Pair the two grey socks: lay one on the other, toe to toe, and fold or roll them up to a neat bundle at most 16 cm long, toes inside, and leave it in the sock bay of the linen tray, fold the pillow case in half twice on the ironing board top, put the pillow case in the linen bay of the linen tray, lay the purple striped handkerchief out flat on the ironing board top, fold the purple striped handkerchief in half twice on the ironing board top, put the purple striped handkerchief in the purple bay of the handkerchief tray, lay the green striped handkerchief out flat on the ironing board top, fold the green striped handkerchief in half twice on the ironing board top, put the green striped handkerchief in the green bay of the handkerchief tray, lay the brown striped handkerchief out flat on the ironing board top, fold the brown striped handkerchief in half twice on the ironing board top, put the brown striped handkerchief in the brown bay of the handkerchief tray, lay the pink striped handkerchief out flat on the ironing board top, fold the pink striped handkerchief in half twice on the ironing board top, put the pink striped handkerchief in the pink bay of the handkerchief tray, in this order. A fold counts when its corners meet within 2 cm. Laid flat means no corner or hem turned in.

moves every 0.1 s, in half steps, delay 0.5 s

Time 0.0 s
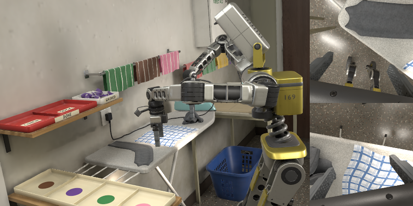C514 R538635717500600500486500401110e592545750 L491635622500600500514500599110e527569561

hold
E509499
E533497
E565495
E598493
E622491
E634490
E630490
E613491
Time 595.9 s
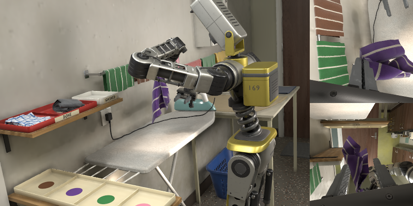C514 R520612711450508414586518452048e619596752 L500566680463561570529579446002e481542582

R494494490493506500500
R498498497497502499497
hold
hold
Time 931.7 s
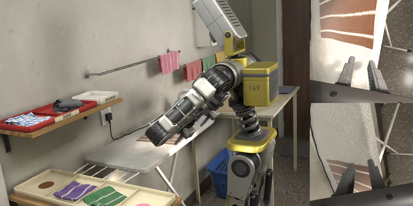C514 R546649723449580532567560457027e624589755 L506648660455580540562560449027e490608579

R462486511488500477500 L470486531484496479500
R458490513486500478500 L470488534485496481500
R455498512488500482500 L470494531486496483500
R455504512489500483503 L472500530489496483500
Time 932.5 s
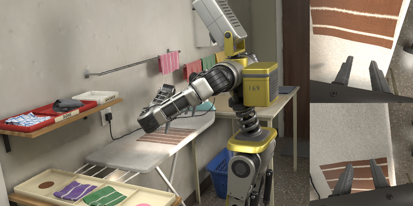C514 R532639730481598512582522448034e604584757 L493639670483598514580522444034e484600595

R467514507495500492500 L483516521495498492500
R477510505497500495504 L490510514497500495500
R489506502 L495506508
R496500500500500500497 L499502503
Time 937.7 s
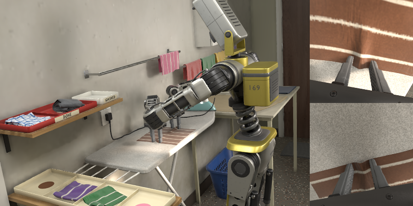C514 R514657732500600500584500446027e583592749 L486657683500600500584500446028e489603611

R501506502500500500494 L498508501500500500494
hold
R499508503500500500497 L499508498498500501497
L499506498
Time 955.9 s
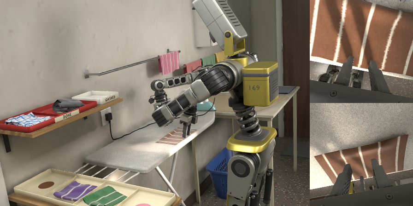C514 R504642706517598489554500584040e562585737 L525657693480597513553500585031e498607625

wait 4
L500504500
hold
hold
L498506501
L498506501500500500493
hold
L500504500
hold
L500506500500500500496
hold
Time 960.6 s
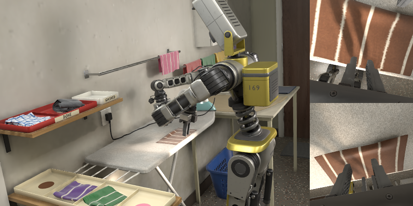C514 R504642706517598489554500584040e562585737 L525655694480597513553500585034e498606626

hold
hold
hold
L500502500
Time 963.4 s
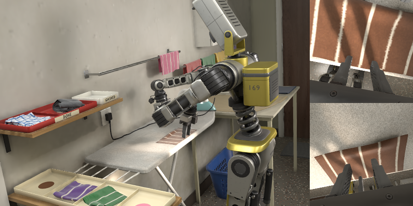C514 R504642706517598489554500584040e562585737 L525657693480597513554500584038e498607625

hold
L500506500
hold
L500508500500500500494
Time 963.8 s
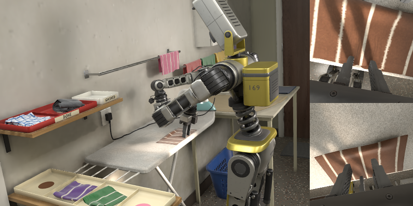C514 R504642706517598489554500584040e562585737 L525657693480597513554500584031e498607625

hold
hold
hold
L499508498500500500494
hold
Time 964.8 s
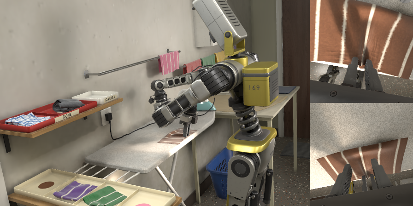C514 R504642706517598489554500584040e562585737 L525657693479597514554500584015e498607625

hold
L500508500500500500497
hold
L500506500
hold
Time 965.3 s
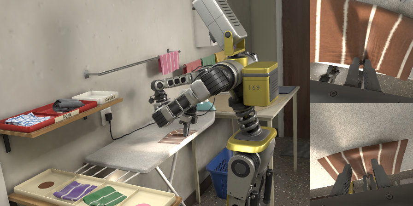C514 R504642706517598489554500584040e562585737 L525657693480597513554500584011e498607625

L500508500500500500495
hold
hold
hold
hold
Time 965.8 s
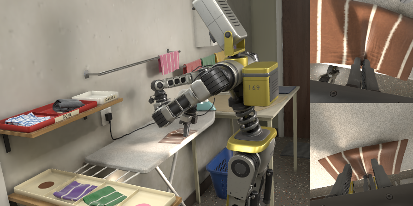C514 R504642706517598489554500584040e562585737 L525657693479597513554500584006e498607625

L500506500
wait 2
L500500500499498498500
L500494500
L501486502
L501480502
L498476501
L497476502
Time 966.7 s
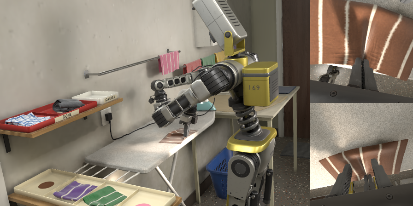C514 R504642706517598489554500584040e562585737 L525657693479597513554500584002e498607625

L497476502
L496476500
L495480503
L495488503
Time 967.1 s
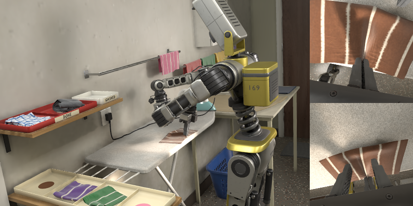C514 R504642706517598489554500584040e562585737 L525653693480597513553500585002e498606625

L498494501
hold
hold
hold
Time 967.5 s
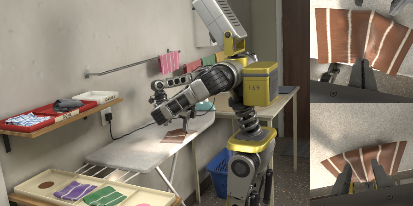C514 R504642706517598489554500584040e562585737 L524648694480597513553500585002e497604626

R503508498
R509516496
R514528496
R514536496
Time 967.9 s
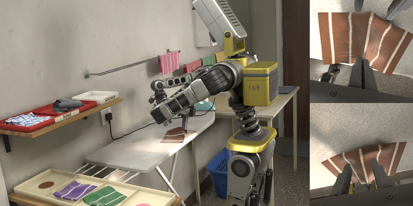C514 R504642706517598489554500584040e562585737 L523647694480597513553500585002e497604626

R511532495
R507522496
hold
R502504499
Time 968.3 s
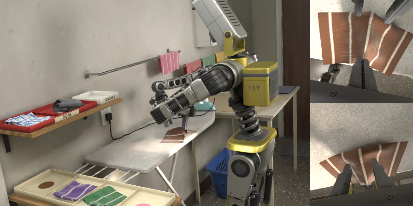C514 R505646706517598489554500584040e563587738 L523647694480597513553500585002e497604626

hold
hold
hold
R500504500500498500500
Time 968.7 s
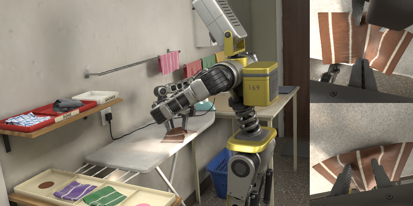C514 R507651705517598489554500584040e564589737 L523647694480597513553500585002e497604626

R500508500
R499510498
R497510499
R500512500
R500512500
R500512500
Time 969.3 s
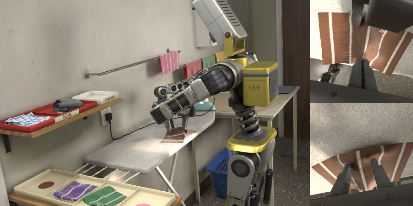C514 R507652705517598489553500585040e564590737 L523647694480597513553500585002e497604626

R499512498
R500512500
R500510500
R500508500
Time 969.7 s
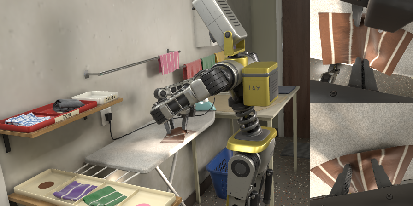C514 R507654705518598489553500585040e564591737 L523647694480597513553500585002e497604626

R500506500
R500498500
hold
hold
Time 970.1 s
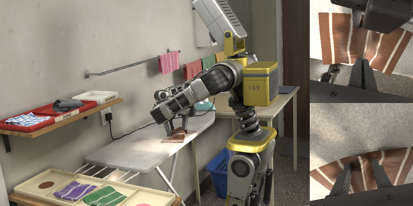C514 R507657705518598489553500585040e564592736 L523647694480597513553500585002e497604626

hold
hold
hold
R500498500
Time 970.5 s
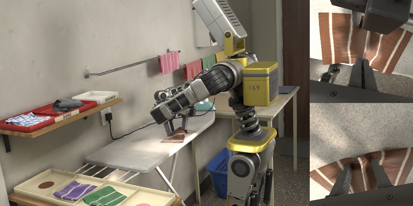C514 R507657705517598489553500585040e564592736 L523647694480597513553500585002e497604626

R500500500
R500504500
R502508499
R502508499
R502510499
R502510499500500500493
R502508499
hold
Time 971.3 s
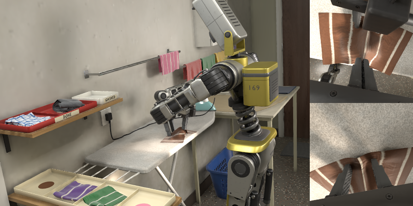C514 R507657705517598489553500585040e564592736 L523647694480597513553500585002e497604626

hold
R502508499499500498494
hold
hold
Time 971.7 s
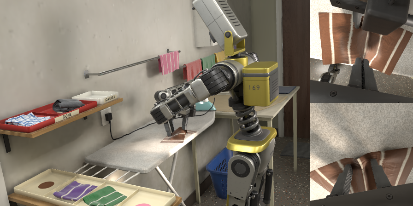C514 R507657704517598489553500585033e564592736 L523647694480597513553500585002e497604626

hold
R502508499500500500494
hold
hold
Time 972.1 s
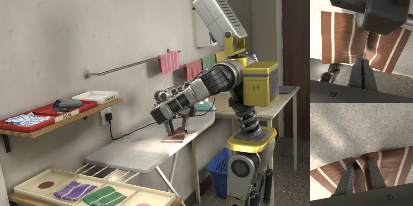C514 R507657704518598489553500585028e564592736 L523647694480597513553500585002e497604626

hold
R500508500499500498493
hold
R502508499
hold
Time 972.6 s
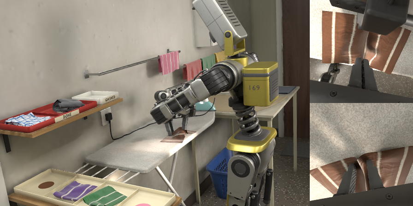C514 R507657704517598489553500585022e564592736 L523647694480597513553500585002e497604626

R502506499500500500494
R500508500
hold
hold
R500500500
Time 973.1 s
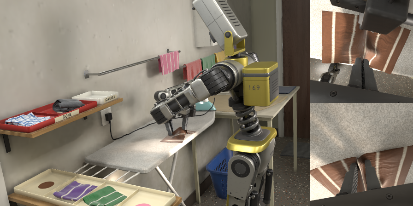C514 R507657704518598489553500585016e564592736 L523647694480597513553500585002e497604626

hold
R500502500500500500504 L500500500
hold
R500500500500500500497
R500498500500500500493
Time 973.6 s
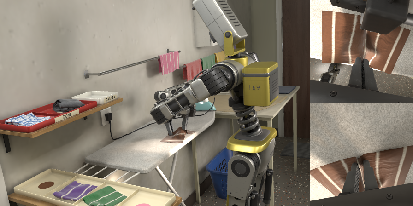C514 R507657704518598489553499585010e564592736 L523647694480597513553500585002e497604626

R500500500500500500503
R500502500
R500506500
R502506499
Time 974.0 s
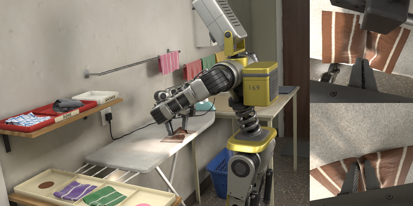C514 R507657704518598489553499585013e564592736 L523647694480597513553500585002e497604626

R502508499
hold
R502506499
hold
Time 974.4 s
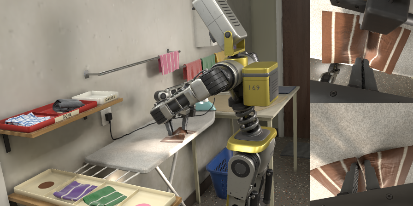C514 R507657704518598489553499585014e564592736 L523647694480597513553500585002e497604626

hold
hold
hold
hold
hold
hold
hold
hold
hold
hold
hold
R502504499
hold
R502506499
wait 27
R500506500500500500495
hold
hold
hold
R502506499499500498497
hold
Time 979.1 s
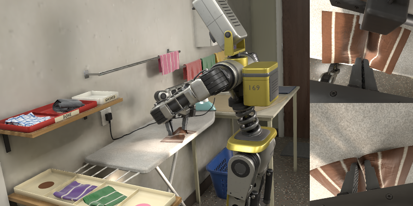C514 R507657704518598489553500585014e564592736 L523647694480597513553500585002e497604626

R502506499500500500503
hold
R503506501500500500495
hold
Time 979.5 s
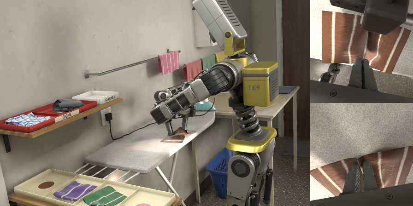C514 R507657704517598489553500585004e564592736 L523647694480597513553500585002e497604626

hold
hold
hold
hold
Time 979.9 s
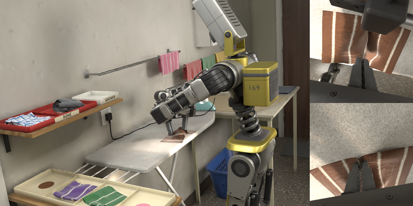C514 R507657704517598489553500585005e564592736 L523647694480597513553500585002e497604626

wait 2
R501492502 L500492500
R499476503 L499482498500498500500
R498460504 L499476498
R499450503 L499474498500498500500
R499446503 L499472498500496500500e491476508
R499446503499502498500 L500470500e483462511
R505448504501510497500 L500466500498508501500e481454508
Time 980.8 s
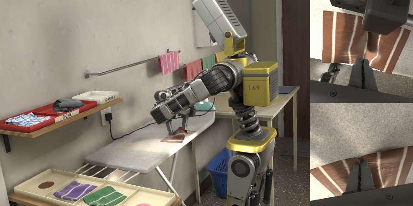C514 R507656705518598489553500585003e564591737 L523646694480597513553500585002e496603626

R509448503501520497500 L503464498498518501500e481452503
R518452502500524500500 L510466493500524500500
R527458501500526500500 L514470489500526500500
R533464503500526500500 L517472489500526500500
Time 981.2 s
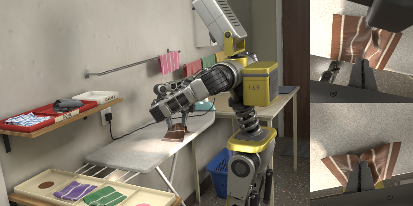C514 R507644705517598489553500584003e564587738 L523640694479597513551500586002e494598628

R535472503499526498500 L518474491499526498500
R535478503501528497500 L518478491501526497500
R534482502503528493500 L518482491502526496500
R536484501503526493500 L521486489503528493500
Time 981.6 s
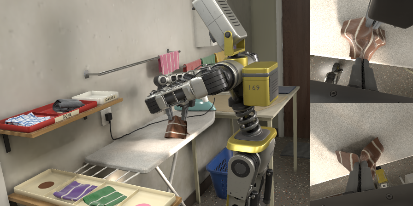C514 R510633706516598487566499575003e568583743 L525632693481597515563500578002e491590628

R540486500501526494500 L524486489503528493500
R545490500501526494500 L528488492502526496500
R548492500503526493500e535492518 L529490493502526496500
R548494497503526493500 L531492492503526493500
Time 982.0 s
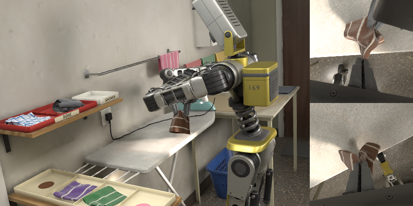C514 R518627707514598484580498560003e574582747 L529627690486597519577499563002e489588627

R549498495503526493500 L531496492503526493500e498498497
R550500496503524493500 L535500492502526492500
R553500497502524492500 L537500491501524490500
R553500494501524490500 L538500492501524490500
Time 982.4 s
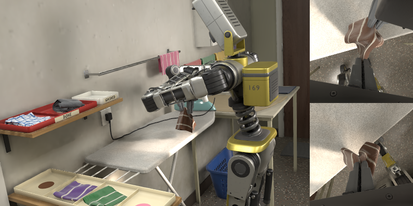C514 R527625707515597483590494543003e582581751 L534624688494597523589495546002e488588625

R557498492501524490500 L537498491502524492500
R557498492501522490500 L538498489502524492500
R553498494501522490500 L538498489500522493500
R540498496500516493500 L531498492500516493500
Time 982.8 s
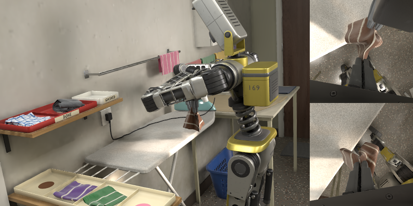C514 R538624706516597483596488524003e590581755 L542623686504597525596488527002e488589625

R527498497500510496500 L520500494501510494500
R513500499 L509500496501506497500
hold
hold
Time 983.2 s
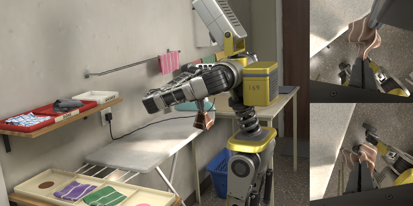C514 R550624704520596480598481506003e599580757 L550623684515596524598482510002e490591626

hold
hold
R500500500500502500500
hold
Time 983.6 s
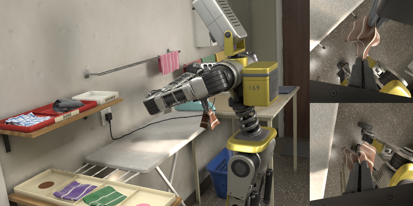C514 R556623704521595479598479500003e602580757 L554622683520595523598479503002e490592626

hold
hold
hold
hold
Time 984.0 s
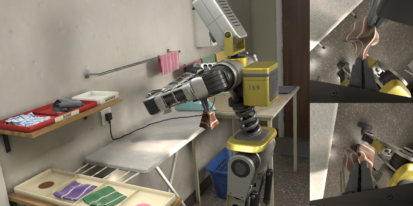C514 R556623704521595479598479500003e602580757 L554622683520595523598479503002e490592626

hold
R500508500 L503510501
R500516500 L506520501
R502524499 L504530500
R501528497 L502536499
R496530498 L500540500
R494532499 L496540500499500498500
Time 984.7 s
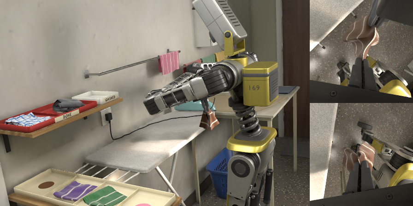C514 R556624704521595479598479499003e602580757 L554623683520595524598479503002e490592626

R490534499501500497500 L491536501500500496500
R483532499 L486532500500500496500
R477524501500500496500 L478524500500498493500
R471518502500500496500 L472516501501500490500
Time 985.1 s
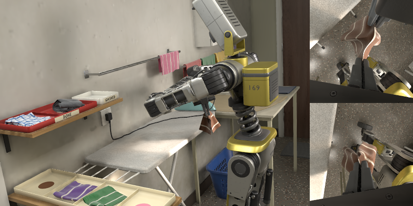C514 R556629703521595478598478499003e603583757 L554630683520595523598479503002e491596624

R466510503500502493500e462500493 L467508500500500488500
R465504501500502493500 L464502499500500488500
R463500502501500494500 L464500499500500488500
R465500501501500494500 L465498501500500488500
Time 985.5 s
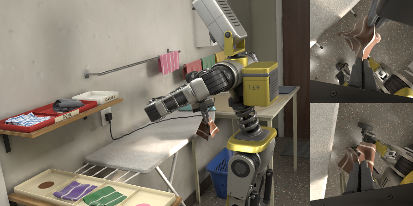C514 R553636703523595479597477499003e599586755 L552637683522595523597476503002e490600619

R464500499498500494500 L467500500500500488500
R464502499498500494500 L467502500500500488500
R463502502500500493500 L464504499500500488500
R464502504500500493500 L462502501500500488500
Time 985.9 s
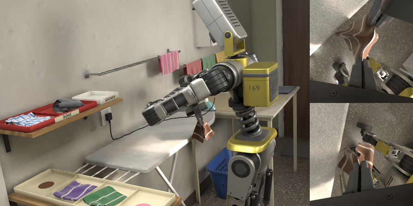C514 R545638704528594478596471499003e590587753 L545639683531592523595468503002e487601611

R468500502501500494500 L465502501499500487500
R469500501501500494500 L467504500499500487500
R468502502500500493500 L469504501499500487500
R466504503500500493500 L466504503500500486500
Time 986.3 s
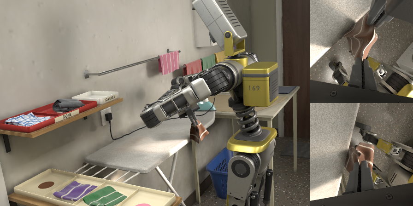C514 R537639704532592478594467499003e582588750 L537639683539589523591459504002e486601605

R465504501498500494500e463486479 L465504501500500486500
R465504501500500493500e463478479 L464504499499500487500
R465506501501502494500 L467508500500500488500
R465512501501502494500 L467510500500500488500
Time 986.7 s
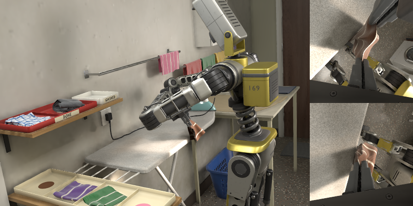C514 R530639704537590478592462499003e574588746 L529640684547585522587451504002e486602602

R467516505500500493500 L468510499500500488500
R467516505498500494500 L469514501500500488500
R468516502500500496500 L468516502498500489500
R468516502501500494500 L468516502499500491500
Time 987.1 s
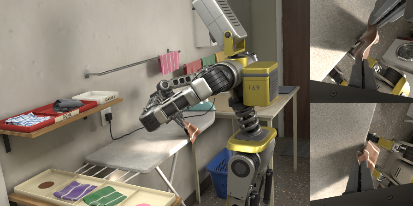C514 R522640705542588478590456499003e566585740 L521640684556580522581441504002e486602600

R468518502 L468520502500500493500
R469520501501500497500 L469522501500500496500
R477516501501500497500 L478518500500500496500
R486510500 L486512500
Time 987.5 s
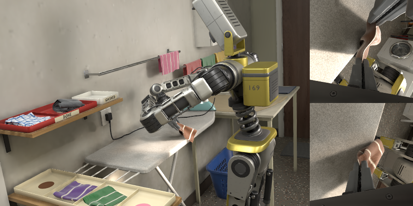C514 R515643705546585477588452499003e558586733 L514643684564574522575434504002e487604601

L493506500
R498502501
hold
R500500500499500498500
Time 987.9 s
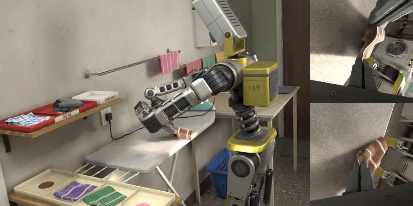C514 R508647705550584477586449499003e551587723 L507647684567571521572431504002e488605603

hold
hold
R500500500500500500515 L499500498500500500515
R500500500500500500506 L499500498500500500507
